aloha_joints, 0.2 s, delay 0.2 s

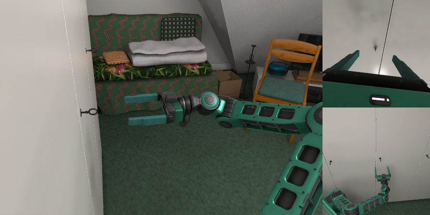R joints -72 -51 -102 113 -49 31 -54, 752 -264 1161, 71 71 0, -71 71 0, 128. Camera 256 331 1643, 45 -72 -52, -84 -55 3
[-1.255, -0.896, -1.788, 1.973, -0.854, 0.537, -0.940, 1.00]

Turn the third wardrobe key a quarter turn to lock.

done
